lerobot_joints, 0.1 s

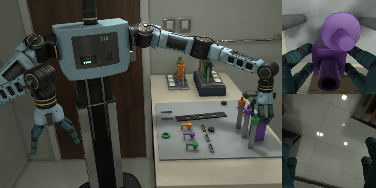R joints 55 45 -44 105 70 -114 -44, 471 -231 247, 0 0 -100, 0 100 0, 112, tips 19 -66 131, 19 66 131, -19 66 131, -19 -66 131. L joints 59 63 -60 40 80 -81 -46, 464 623 117, 0 0 -100, -94 35 0, 49, tips 18 32 131, 19 -33 131, -19 -33 131, -19 33 131. Torso joints 788. Base. Camera 1203 -201 720, -85 31 -43, 36 93 -4
{"right_j1.pos": 55.2, "right_j2.pos": 44.9, "right_j3.pos": -44.0, "right_j4.pos": 104.9, "right_j5.pos": 70.1, "right_j6.pos": -113.8, "right_j7.pos": -44.1, "right_grip.pos": 100, "right_thumb_x.pos": 18.6, "right_thumb_y.pos": -65.9, "right_thumb_z.pos": 131.2, "right_index_x.pos": 18.6, "right_index_y.pos": 65.7, "right_index_z.pos": 131.2, "right_middle_x.pos": -18.6, "right_middle_y.pos": 65.7, "right_middle_z.pos": 131.2, "right_ring_x.pos": -18.6, "right_ring_y.pos": -65.7, "right_ring_z.pos": 131.2, "left_j1.pos": 59.1, "left_j2.pos": 62.7, "left_j3.pos": -59.9, "left_j4.pos": 39.7, "left_j5.pos": 80.0, "left_j6.pos": -80.7, "left_j7.pos": -46.1, "left_grip.pos": 44, "left_thumb_x.pos": 18.3, "left_thumb_y.pos": 32.3, "left_thumb_z.pos": 130.8, "left_index_x.pos": 18.6, "left_index_y.pos": -32.5, "left_index_z.pos": 131.1, "left_middle_x.pos": -18.6, "left_middle_y.pos": -32.6, "left_middle_z.pos": 131.1, "left_ring_x.pos": -18.6, "left_ring_y.pos": 32.7, "left_ring_z.pos": 131.1, "t1.pos": 788.1, "forward.pos": 0.0, "left.pos": 0.0, "turn_left.pos": 0.0}

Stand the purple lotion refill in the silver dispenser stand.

{"right_j1.pos": 55.2, "right_j2.pos": 44.9, "right_j3.pos": -44.0, "right_j4.pos": 104.9, "right_j5.pos": 70.1, "right_j6.pos": -113.8, "right_j7.pos": -44.1, "right_grip.pos": 100, "right_thumb_x.pos": 18.6, "right_thumb_y.pos": -65.8, "right_thumb_z.pos": 131.2, "right_index_x.pos": 18.6, "right_index_y.pos": 65.7, "right_index_z.pos": 131.2, "right_middle_x.pos": -18.6, "right_middle_y.pos": 65.7, "right_middle_z.pos": 131.2, "right_ring_x.pos": -18.6, "right_ring_y.pos": -65.7, "right_ring_z.pos": 131.2, "left_j1.pos": 59.1, "left_j2.pos": 62.7, "left_j3.pos": -59.9, "left_j4.pos": 39.8, "left_j5.pos": 80.0, "left_j6.pos": -80.7, "left_j7.pos": -46.1, "left_grip.pos": 26, "left_thumb_x.pos": 18.3, "left_thumb_y.pos": 11.0, "left_thumb_z.pos": 125.2, "left_index_x.pos": 18.6, "left_index_y.pos": -1.2, "left_index_z.pos": 121.3, "left_middle_x.pos": -18.6, "left_middle_y.pos": -1.2, "left_middle_z.pos": 121.2, "left_ring_x.pos": -18.6, "left_ring_y.pos": 0.8, "left_ring_z.pos": 121.3, "t1.pos": 788.1, "forward.pos": 0.0, "left.pos": 0.0, "turn_left.pos": 0.0}
